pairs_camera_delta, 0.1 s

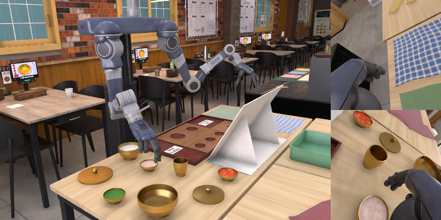R -64 174 1117, 3 96 29, 63 20 -75, 92, tips 15 -7 124, 24 100 126, 6 100 125, -10 40 66, -22 39 59. L 494 -154 1739, 4 96 28, -94 -6 34, 96, tips 15 12 123, 21 -106 124, 4 -106 125, -13 -107 122, -28 -104 102. Base. Camera 547, -4 -96 -28

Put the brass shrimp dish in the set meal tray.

R: position x=+0 y=+15 z=+5 rotation rx=-0.1 ry=-0.1 rz=-0.1 grip=-1 thumb thumb_x=+0 thumb_y=+1 thumb_z=+0 index index_x=+0 index_y=+1 index_z=+0 middle middle_x=+0 middle_y=+1 middle_z=+0 ring ring_x=+0 ring_y=+0 ring_z=+0 little little_x=+1 little_y=+0 little_z=+0 | L: position x=+0 y=+0 z=+0 | base forward=+0 left=+0 turn_left=+0.0
